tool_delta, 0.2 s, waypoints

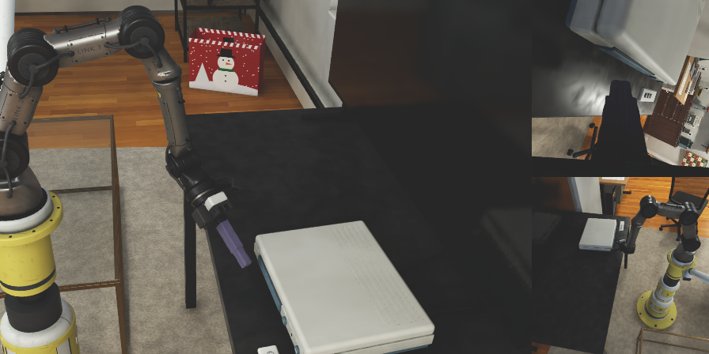R 4 816 942, 56 54 -63, 36 -84 -41, 0. Camera 865, 3 55 84, 100 -6 0

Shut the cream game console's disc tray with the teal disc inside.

R492510480500500500501
